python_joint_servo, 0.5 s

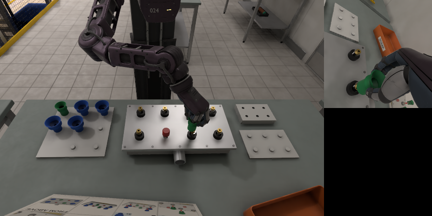R joints 65 22 -67 83 54 -60 9, 593 19 147, 10 -2 -99, 69 72 6, 23, tips 13 20 104, 20 55 105, 5 56 106, -8 35 50, -18 34 46. Torso joints 743. Base. Camera 914 -160 583, -65 15 -74, 19 98 3
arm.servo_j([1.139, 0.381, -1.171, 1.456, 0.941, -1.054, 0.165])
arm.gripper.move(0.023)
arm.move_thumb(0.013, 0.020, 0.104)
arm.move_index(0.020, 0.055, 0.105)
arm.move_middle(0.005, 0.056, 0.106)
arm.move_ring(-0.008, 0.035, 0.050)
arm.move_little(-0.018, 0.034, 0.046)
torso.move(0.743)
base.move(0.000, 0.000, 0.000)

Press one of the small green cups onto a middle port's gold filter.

arm.servo_j([1.138, 0.365, -1.173, 1.437, 0.932, -1.045, 0.165])
arm.gripper.move(0.010)
arm.move_thumb(0.013, 0.022, 0.104)
arm.move_index(0.020, 0.054, 0.105)
arm.move_middle(0.005, 0.054, 0.105)
arm.move_ring(-0.008, 0.034, 0.053)
arm.move_little(-0.018, 0.033, 0.048)
